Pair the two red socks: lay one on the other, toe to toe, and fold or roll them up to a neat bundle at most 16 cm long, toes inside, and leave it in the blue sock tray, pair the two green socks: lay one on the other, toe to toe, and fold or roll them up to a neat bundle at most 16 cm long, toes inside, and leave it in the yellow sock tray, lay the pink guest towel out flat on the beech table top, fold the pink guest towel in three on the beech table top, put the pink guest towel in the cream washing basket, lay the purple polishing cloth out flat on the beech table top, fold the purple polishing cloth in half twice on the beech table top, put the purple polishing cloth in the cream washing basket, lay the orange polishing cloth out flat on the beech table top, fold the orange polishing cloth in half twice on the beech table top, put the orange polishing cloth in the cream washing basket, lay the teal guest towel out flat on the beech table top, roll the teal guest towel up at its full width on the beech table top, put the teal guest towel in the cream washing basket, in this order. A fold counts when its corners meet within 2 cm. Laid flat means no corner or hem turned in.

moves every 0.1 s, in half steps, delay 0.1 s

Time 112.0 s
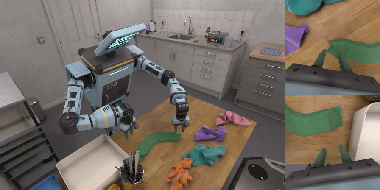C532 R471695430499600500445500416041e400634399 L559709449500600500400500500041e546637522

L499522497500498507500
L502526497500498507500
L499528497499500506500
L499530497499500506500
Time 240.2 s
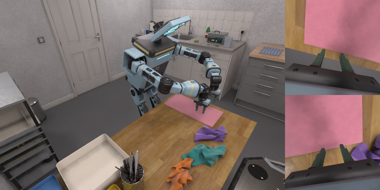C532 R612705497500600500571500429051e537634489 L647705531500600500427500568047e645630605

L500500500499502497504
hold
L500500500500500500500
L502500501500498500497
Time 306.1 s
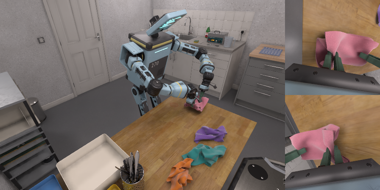C532 R604704520526593526434537435012e517635484 L627705544473593473435462434009e644627630

R524496523 L526496527
R525500528 L526500527
R527506529 L528504528
R526512527 L528510528
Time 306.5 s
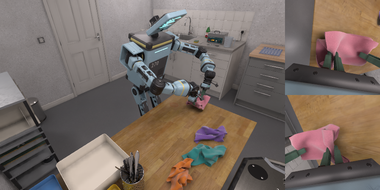C532 R609704525526593526434537435012e522635488 L632705549473593473435462434009e645626635

R525516524 L528516528
R524520523 L526520527
R521526519 L523522525
R517530514 L519524523
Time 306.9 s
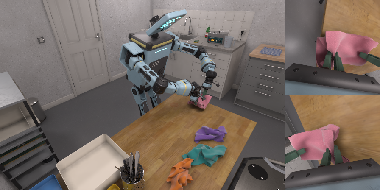C532 R614707529526593526434537435012e528637494 L638708554473593473435462434009e645627640

R512532511 L514528515
R509532512 L512530511e498506499
R505530507 L508528507
R502526504 L507524504
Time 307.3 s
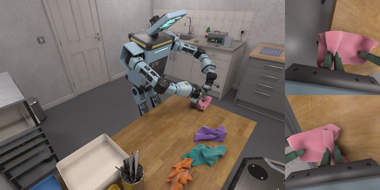C532 R617714533526593526434537435012e531641499 L641714558473593473435462434009e644629641

R501524503e504504509 L503524502
R499520502 L502522501
R497516501500500500500 L502514501
hold
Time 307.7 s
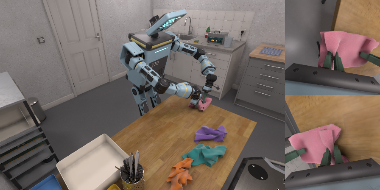C532 R618718533527593526434537435012e532642501 L642719559473593473435462434009e644631640

hold
hold
L505502503500500500519
L509504508500500500540
L514508512
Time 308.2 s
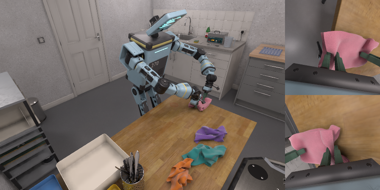C532 R618718533527593526434538435012e532642501 L642719559473593473435462434022e643632640

L516508516500500500536
L519508520499500502500
L521508519496500502528
L520510518494500506500
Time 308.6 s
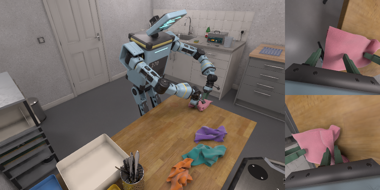C532 R618718533527593526434538435012e532642501 L645721562473593473435462435070e643632642

L515510513491500508500
L509512508485500514500
L503510502479500520500
L498508499477500524500
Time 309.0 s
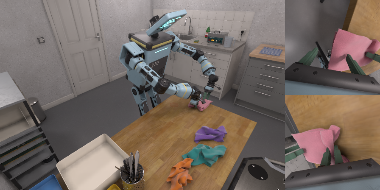C532 R618718533527593526434538435012e532642501 L649723565467588467438453438091e642635645

L498506496477500524494
L494506494477500524500
L492506493477500524494
L492506491478500522500
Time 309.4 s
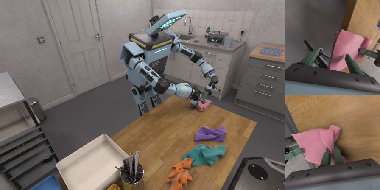C532 R618718533527593526434538435012e532642501 L648725565452574453448433448085e638643645

L492502491476498521492
L492498491476498521500
L492498493480500519500
L496498495489500512500
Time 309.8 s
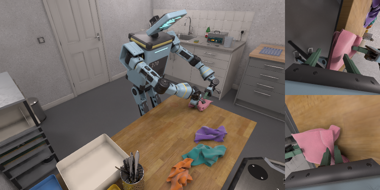C532 R618718533527593526434538435012e532642501 L646725563442556441461417460072e634650640

hold
hold
hold
L499496497500500500484
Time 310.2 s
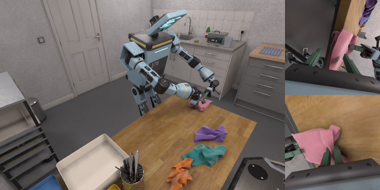C532 R618718533527593526434538435012e532642501 L645725562439550438465413465072e632652637

L496492495500500500468
L495490493e509488505
L494490494500500500475
L495488493
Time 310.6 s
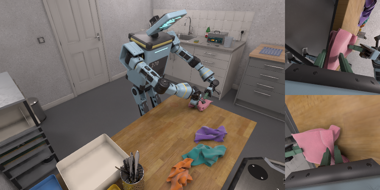C532 R617718533527593526434538435012e532642501 L645723562439550438465413465040e633651638

L493492496502500501490
L494490494502500501490
L495490493500500500490
hold
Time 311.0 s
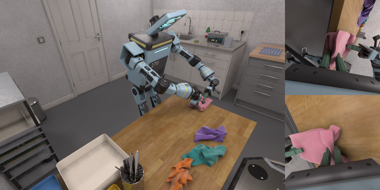C532 R618718533527593526434538435012e532642501 L643721560439550438465413464019e634649640

hold
hold
L500500500500500500492
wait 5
R494498499 L499492497504500498500
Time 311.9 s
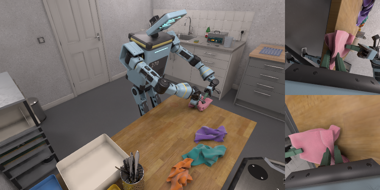C532 R618718533527593526434538435012e532642501 L643720560439550438465413465016e634649641

R492488498 L498484499507500495500
R494480499 L498476499509500492500
R497474501 L495474501510500490500
R495470504 L494470503511500488500
